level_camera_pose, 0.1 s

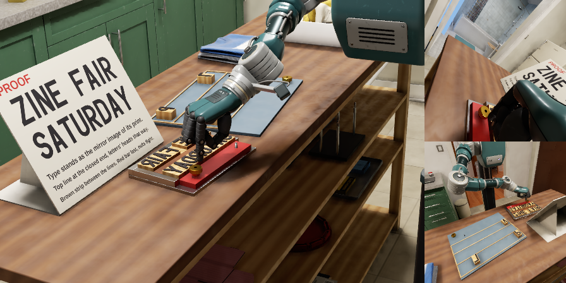R -52 608 1271, -30 94 -16, -77 -33 -55, 0, tips 21 44 80, 17 48 124, 6 43 75, -10 40 66, -22 39 60. Base. Camera 664, -2 41 91, 100 5 0
R487652568470594484423467445000t500500500i500500500m500500500r500500500l500500500 B500500500

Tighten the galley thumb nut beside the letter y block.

R487651567476596484431472433000t500500499
